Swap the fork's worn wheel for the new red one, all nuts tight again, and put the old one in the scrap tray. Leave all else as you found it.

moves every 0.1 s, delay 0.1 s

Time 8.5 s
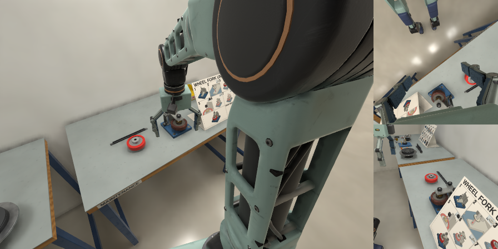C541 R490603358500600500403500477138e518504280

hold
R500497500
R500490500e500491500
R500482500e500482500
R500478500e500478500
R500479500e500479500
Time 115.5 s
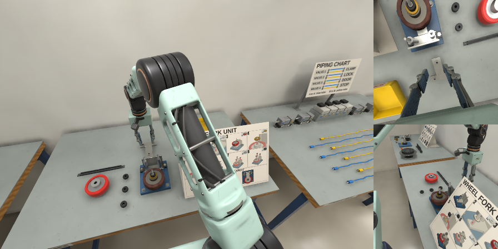C541 R448644384499600501403499477048e489533321

R517478447
R517485445
R517490445
R516498451
R514506458
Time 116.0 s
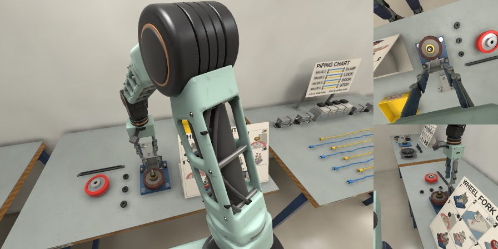C541 R458634355499600501403499477048e500513300

R510514469
R506519480
R502523491
R500526497
R500526500
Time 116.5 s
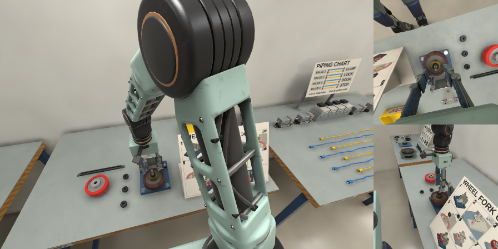C541 R461643343500600500403500477048e502511294

R500522500
R500516500
R500510500
R500506501
hold
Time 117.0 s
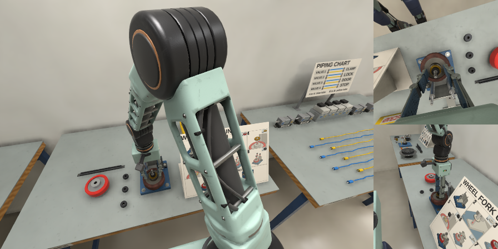C541 R461653343500600500403500477048e497515300

R500501500
hold
hold
R500500500500500500474
hold
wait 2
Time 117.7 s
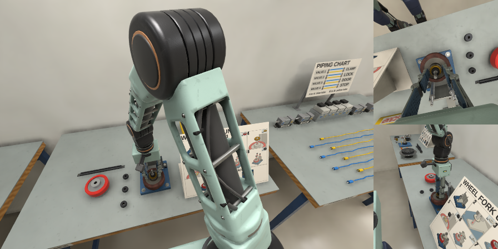C541 R462653343500600500403500477038e497515300

hold
hold
hold
hold
R500493500
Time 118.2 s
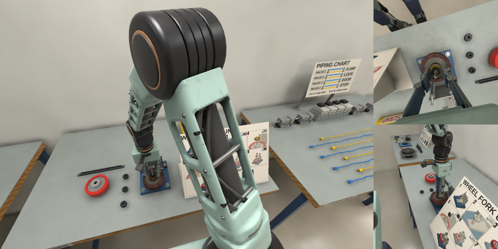C541 R461653343500600500403500477033e497515300

R500483500
R500473500
R500469499
R497468498
R492472495
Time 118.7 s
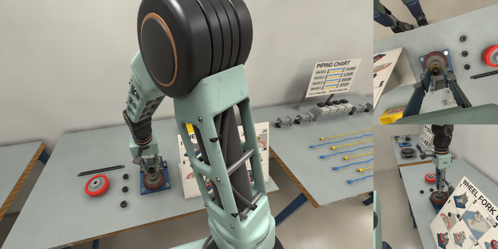C541 R461641343499600500403499477033e501511295

R483482489
R472491483
R462502477
R456512473
R453520471
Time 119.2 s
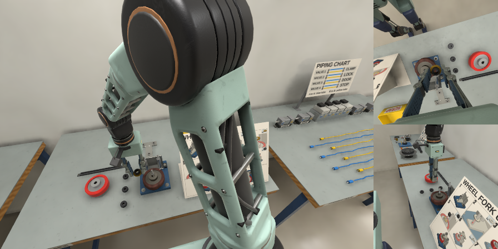C541 R447635334500600500403500477033e500510290

R454525471
R456530472
R459533474
R464536477
R469537481
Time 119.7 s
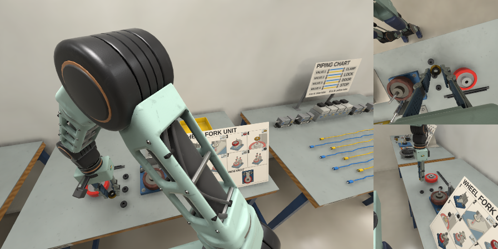C541 R423651319501600500403501477033e482519291

R476537485
R484534490
R492529495
R497523498
R499516500
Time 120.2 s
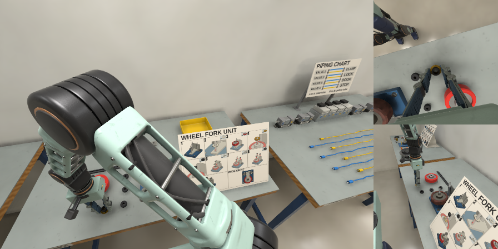C541 R414670313500600500403500477033e466531293

R500510500500500500515
hold
R501501500
hold
hold
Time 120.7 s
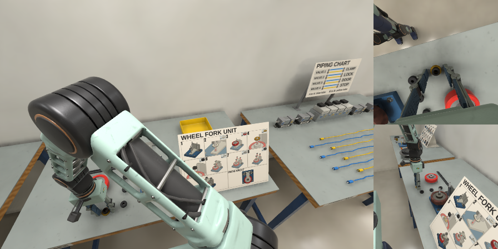C541 R413673313500600500403500477048e464534294

hold
R500491500500500500507
R501481500
R504468502
R509460505
R519455512
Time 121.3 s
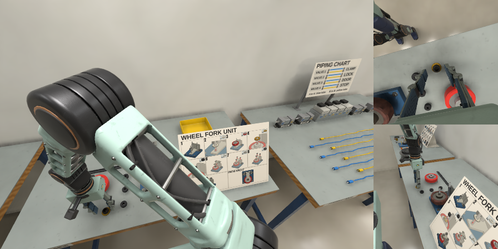C541 R414665313500600500403500477055e468529292

R529454518
R537458524
R542466528
R546473531
R549477532
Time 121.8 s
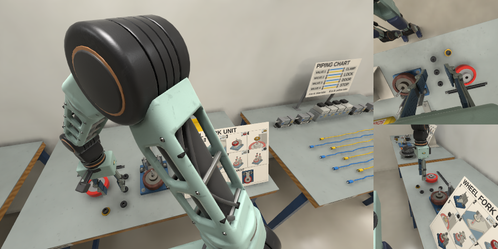C541 R431642323499600500403499477055e488515290

R548485530
R545492529
R539500526
R532506520
R521514513
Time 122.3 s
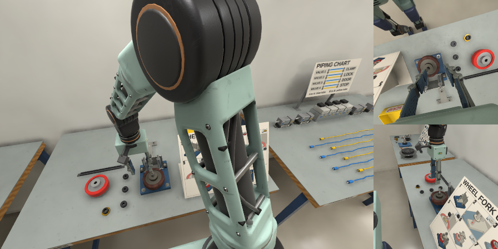C541 R455635339499600500403499477055e502509291

R510521507
R504526503
R501527501
R500526500
R500524500
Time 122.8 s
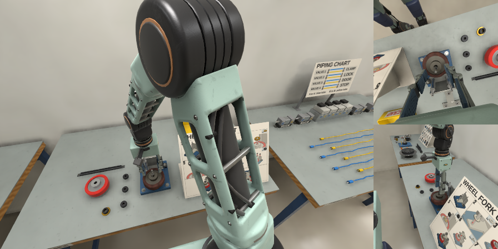C541 R462647343500600499403500477055e500513297

R499518500
R499511500
R500506499
R501503500
hold
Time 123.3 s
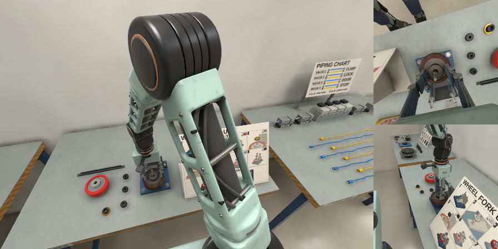C541 R461655343500600500403500477055e496516302

R500500500
hold
hold
R500500500500500500473
hold
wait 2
